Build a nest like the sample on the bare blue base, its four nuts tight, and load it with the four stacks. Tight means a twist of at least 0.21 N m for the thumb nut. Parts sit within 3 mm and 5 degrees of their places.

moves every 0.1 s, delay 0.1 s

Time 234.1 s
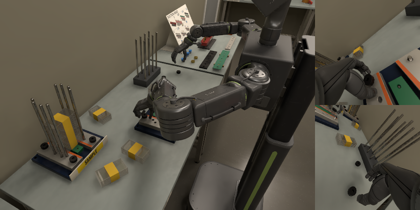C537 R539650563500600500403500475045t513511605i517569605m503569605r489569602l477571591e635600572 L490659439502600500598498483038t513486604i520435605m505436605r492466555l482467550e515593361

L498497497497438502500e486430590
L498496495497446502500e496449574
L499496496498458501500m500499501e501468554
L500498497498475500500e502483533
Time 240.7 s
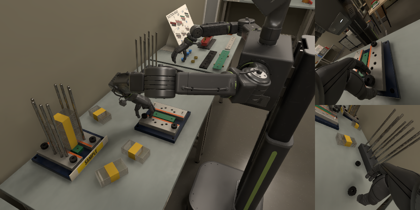C537 R539650564500600500403500475045t513511605i517569605m503569605r489569602l477571591e635600572 L489659439499600500401500484039t513486604i520435605m505435605r492466555l482467550e506583387

L501499498500463501500e508511464
L501499498500450501500e513519450
L501499498501442500500e519521443
L500499498501438500500e522513447
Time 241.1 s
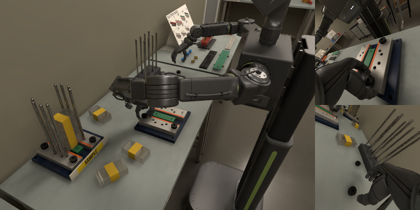C537 R539650564500600500403500475045t513511605i517569605m503569605r489569602l477571591e635600572 L489659439498600499413498450039t513486604i520435605m505435605r492466555l482467550e509585376

L501499499501437500500
L501498500501437500500e523501460
L501499500501440500500e521501467
L501499500502444501500e517498476
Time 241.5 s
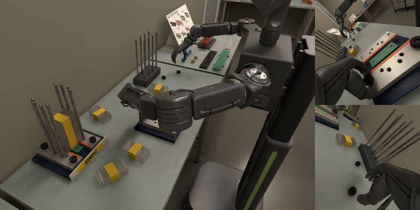C537 R539650563500600500403500475045t513511605i517569605m503569605r489569602l477571591e635600572 L489659438499600497470497405039t513486604i520435605m505435605r492466555l482467550e516588360

L502499500502447501500e513503483
L503499501502448501500e510514486
L502499501501447500500e505520491
Re499500500 L500498501501443501500e498517502
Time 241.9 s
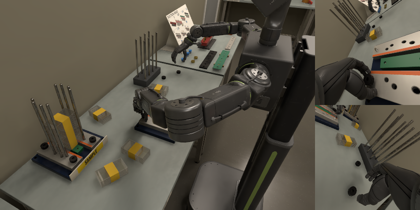C537 R539650564500600500403500475045t513511605i517569605m503569605r489569602l477571591e635600572 L489660438500600497534497406039t513486604i520435605m505435605r492466555l482467550e522589352

L499498500501439502500e489511513
L500498501501437502500e480504526
L500498501501437502500e474499538
Re499498500 L501499501500437501500e469481553
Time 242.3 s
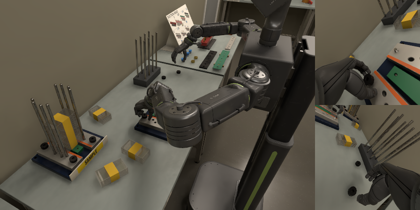C537 R539650563500600500403500475045t513511605i517569605m503569605r489569602l477571591e635600572 L490660438502600499586498450039t513486604i520435605m505435605r492466555l482467550e520594355

L502500502499438500500e468451574
L500499499498437500500e475431589
L498497496497438501500e487432589
L498497495497447502500e497452573
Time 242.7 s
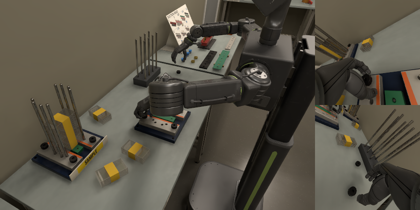C537 R539650563500600500403500475045t513511605i517569605m503569605r489569602l477571591e635600572 L490660440503600502598497521039t513486604i520435605m506435605r492466556l482467550e509582376

L499497496497459501500e501471553
L500498497498476500500e502485532
hold
hold
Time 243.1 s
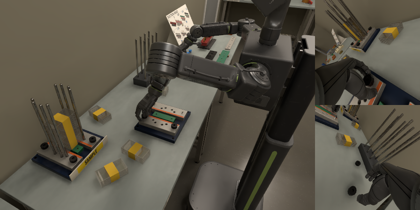C537 R539650564500600500403500475045t513511605i517569605m503569605r489569602l477571591e635600572 L489659439501600501574499567039t513486604i520435605m505435605r492466555l482467550e509568395

hold
Li500501500
Lt500495500i500505500m500505500
hold
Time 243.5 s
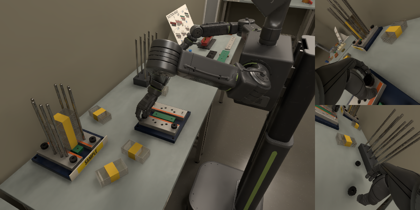C537 R539650564500600500403500475045t513511605i517569605m503569605r489569602l477571591e635600572 L489659439502600500572499569038t513486604i520436605m505436605r492466555l482467550e509568397

Li500505500m500505500
Lt500496500i500505500m500505500
Lt500496500i500505500m500505500
Lt500496500i500505500m500505500
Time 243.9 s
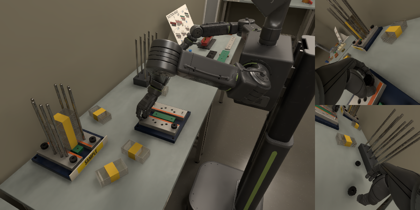C537 R539650564500600500403500475045t513511605i517569605m503569605r489569602l477571591e635600572 L489659439502600500572499569026t513481604i520442605m505442605r492466555l482467550e509568397

Lt500496500m500499500
Lt500496499m500502499
Lt501489497i499505498m500505498r500500498l500500499
Lt501485495i498508497m499509497l501500498
Lt501489497i498507498m500507498r500500497
Lt500489497i499507498m500507498l501500498
Lt500488497r500500498l500500498
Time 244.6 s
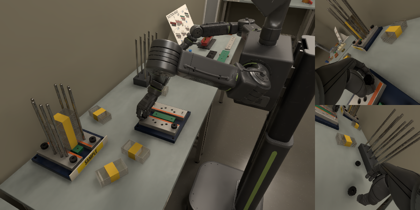C537 R539650564500600500403500475045t513511605i517569605m503569605r489569602l477571591e635600572 L489659439502600500572499569021t513478604i520444605m505444605r492466553l483467548e509568397

Lr500500498l500500498
hold
Lt501487496i499508498m500508497r500500498l500500498
L501499499500506501500r500500498e502495501
L501499499500516501500t501486496r500500498l500500498e503492497
L501499499500532500500i498508498r500499498l500499499e505490486
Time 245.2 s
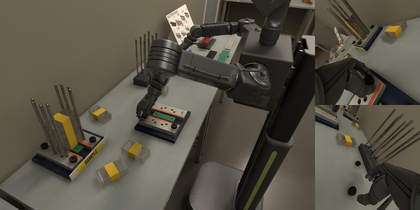C537 R539650564500600500403500475045t513511605i517569605m503569605r489569602l477571591e635600572 L489659439501600500573499568021t513478604i521445605m506444605r492466550l482467545e509568397

L501499499500547500500l500499499
L501499499500557500500t501484496m499508497e506503452
L501500499501561500500t501483495i499509497m499509497r499499499l500499499e508517435
L502500499501562499500e512533422
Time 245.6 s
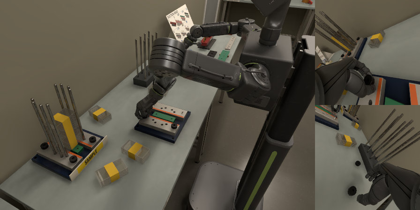C537 R539650564500600500403500475045t513511605i517569605m503569605r489569602l477571591e635600572 L489659439501600499596499527021t513478604i520445605m506444605r492466548l482466544e511565389

L502500498501563500500e519543420
L502500498501563500500t501483495r500499499e523544429
L502500498501563500500e524538445
L501499498501560500500e518525465
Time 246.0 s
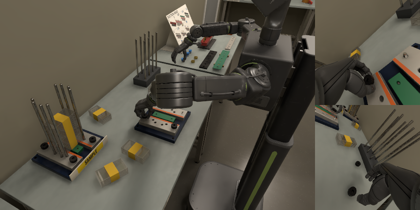C537 R539650563500600500403500475045t513511605i517569605m503569605r489569602l477571591e635600572 L489660439502600498589498454021t513477604i520445605m505444605r491465547l482465543e516577363

L501499498502554501500e510511483
L500498499502549501500e504509493
L500499499502548500500e499518498
L500499499501550500500e495524503
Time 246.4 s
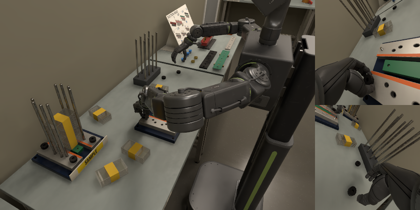C537 R539650564500600500403500475045t513511605i517569605m503569605r489569602l477571591e635600572 L489660438500600497541498409020t513477604i521444605m505443605r492464547l482465543e521583354

L501499499502554499500e489522512
L501499500502558499500e483517522
L501499500502561498500e479512532
L501499500501562498500e476509540
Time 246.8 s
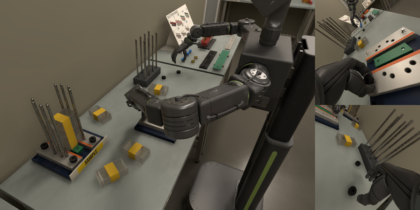C537 R539650564500600500403500475045t513511605i517569605m503569605r489569602l477571591e635600572 L489659438498600498480497402020t513476604i521444605m505443605r492464547l482465543e518590357

L501499500501563499500e476505547
L501499500500563499500t500485496m500511496e477499552
L502499500500558499500e480488554
L502499500499548499500e485473554
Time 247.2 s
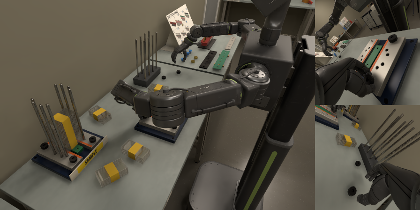C537 R539650564500600500403500475045t513511605i517569605m503569605r489569602l477571591e635600572 L489660438498600501419499442020t513477604i521445605m505444605r492464547l482465543e510592371

L501498499499532499500e491470544
L500498499499517500500e496479528
Lt501483494i498508498m500508496e499491513
hold
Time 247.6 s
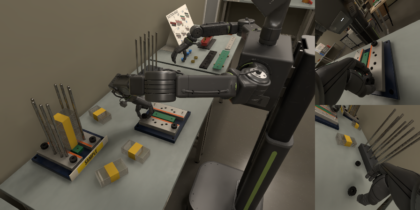C537 R539650564500600500403500475045t513511605i517569605m503569605r489569602l477571591e635600572 L489659439499600501401499483020t513478604i521446605m505445605r492464547l482465543e507584385

hold
hold
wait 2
L502498500
hold
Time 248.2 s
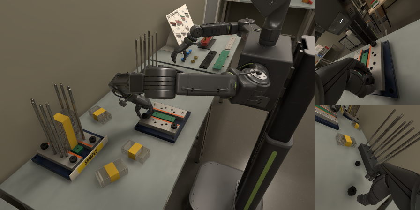C537 R539650564500600500403500475045t513511605i517569605m503569605r489569602l477571591e635600572 L489659439499600500401499484020t513478604i520445605m505444605r492464547l482465543e506583386

hold
Lt500488497i499507498m500507498
Lt500496499i500502499m500502499
Lt500501500i500499500m500499500
L501498499t500501500i500498500
Lt500501500i500498500m500498500
Lt500501500i500497500m500497500
Lt500505500i500493500m500494500r500501501l500500501
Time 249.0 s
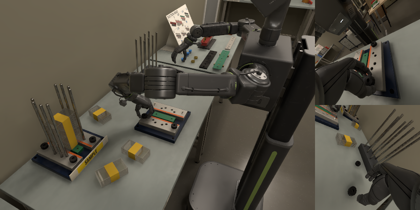C537 R539650564500600500403500475045t513511605i517569605m503569605r489569602l477571591e635600572 L489659439499600500401499484025t513480604i520443605m505443605r492464547l482465543e506583386

Lt500507500i500493500m500494500r500502503l501502502
Lt500505500r500501505l500502504
Lt500502500l500501503
Lr500500502l500500502
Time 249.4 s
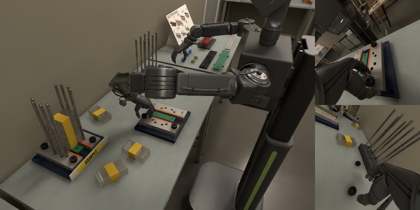C537 R539650564500600500403500475045t513511605i517569605m503569605r489569602l477571591e635600572 L489659439499600500401499484037t513486604i520436605m505436605r492466550l482467545e507583386

Lr500500502l500500501
L500500500500498500500l500500501
L501500500500490500500r500500502l500500501
L501500500500478500500r500500502l500500501
L501500499500462500500r500500502l501500503e508512464
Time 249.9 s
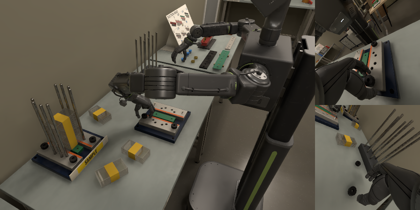C537 R539650564500600500403500475045t513511605i517569605m503569605r489569602l477571591e635600572 L489659439499600500402499481038t513486604i520436605m505436605r492466553l482467547e507583385

L501500498501449500500e513520450
L501499497501441500500e519522442
L501498497501438500500e523512446
L500498498501437501500
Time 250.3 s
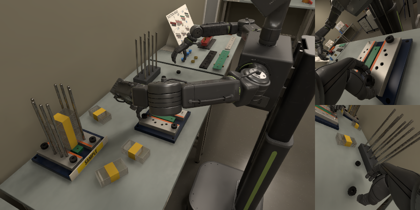C537 R539650564500600500403500475045t513511605i517569605m503569605r489569602l477571591e635600572 L489660439499600499425499434038t513486604i520436605m505436605r492466555l483467550e511588371

L501499500501437501500e524500460
L501499501501440500500e521501467
L502498500502444500500e517499476
L502498500502447500500e513503482
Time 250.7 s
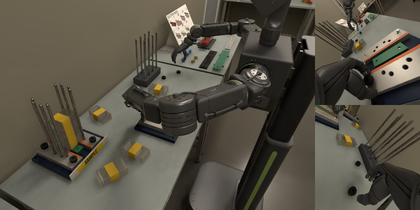C537 R539650564500600500403500475045t513511605i517569605m503569605r489569602l477571591e635600572 L489660438499600497489497401038t513486604i520436605m505436605r492466555l483467550e519588356

Re499500500 L503499501501447501500e510514487
L502499501501445501500e504520493
Re499499500 L500499501501441502500e497517503
L498498500501438502500e487510515
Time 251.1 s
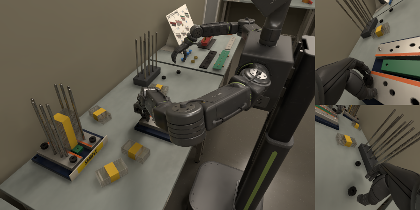C537 R539650563500600500403500475045t513511605i517569605m503569605r489569602l477571591e635600572 L490660438501600497551497414038t513486604i520436605m505436605r492466555l483467550e522592351

L498498501501437502500e478504529
L499498501500437502500e473497541
L501499502500437501500e468475558
L502499502499437501500e469445578
